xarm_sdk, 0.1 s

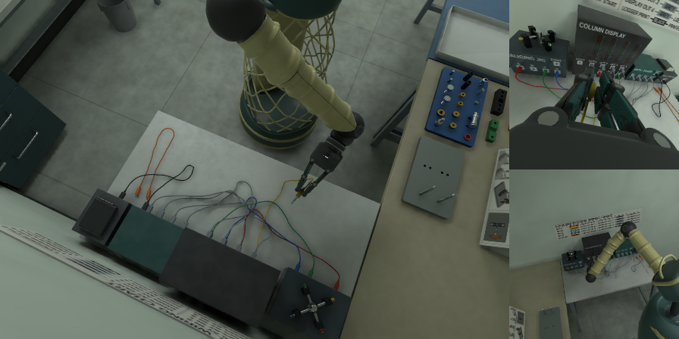R 800 -334 252, 49 -77 -42, -84 -54 0, 13. Base. Camera 983 -580 1175, -30 13 -95, 34 94 2
arm.set_servo_cartesian([799.8, -334.1, 252.2, 179.8, -65.5, -57.0])
arm.set_gripper_position(98)
base.move(0.0, 0.0, 0.0)

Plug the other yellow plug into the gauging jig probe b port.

arm.set_servo_cartesian([837.2, -319.1, 228.5, 180.1, -66.1, -53.3])
arm.set_gripper_position(59)
